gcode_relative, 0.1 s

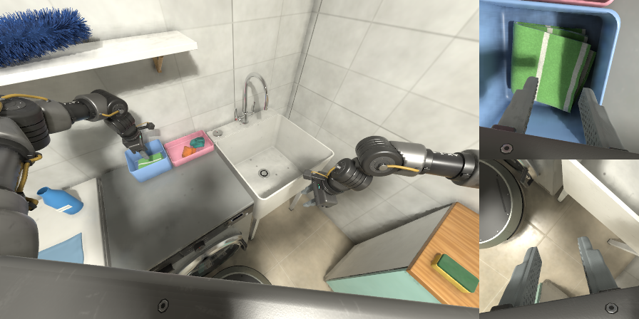R 432 -224 437, 10 28 -95, 99 1 11, 40. L 609 509 432, 12 4 -99, -85 -50 -12, 44. Base. Head 5 50. Camera 127 7 1006, 64 6 -77, 9 -100 0

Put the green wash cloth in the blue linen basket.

T2 G91 G1 X0.8 Y-0.8 Z-0.4 A0.2 B0.6 C-3.8 S44.2
